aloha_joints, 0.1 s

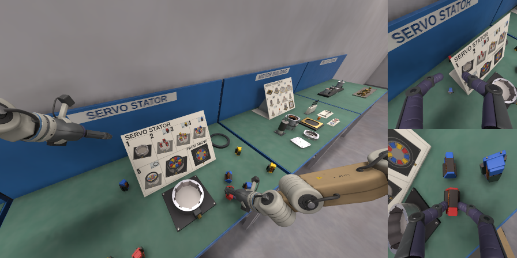R joints 79 41 -122 123 -21 -53 -101, 385 -172 37, 55 25 -80, -32 -81 -48, 16, tips 0 -16 145, 0 17 147. L joints 112 61 -79 135 -84 -12 -116, 442 302 336, 69 -12 -71, -17 -99 0, 36, tips 0 27 146, 0 -26 147. Torso joints 546. Base. Head -1 37. Camera 106 -2 610, 80 -2 -60, -2 -100 0
[1.960, 1.071, -1.383, 2.351, -1.470, -0.209, -2.028, 0.29, 0.000, 0.027, 0.146, 0.000, -0.026, 0.147, 1.374, 0.711, -2.130, 2.140, -0.367, -0.924, -1.768, 0.13, 0.000, -0.016, 0.145, 0.000, 0.017, 0.147, 0.546, 0.000, 0.000, 0.000, -0.023, 0.640]

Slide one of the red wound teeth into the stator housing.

[1.961, 1.072, -1.383, 2.352, -1.470, -0.209, -2.028, 0.29, 0.000, 0.027, 0.146, 0.000, -0.026, 0.147, 1.467, 0.703, -2.110, 2.213, -0.535, -0.921, -1.592, 0.01, 0.000, 0.007, 0.133, 0.000, -0.017, 0.127, 0.546, 0.000, 0.000, 0.000, -0.023, 0.640]
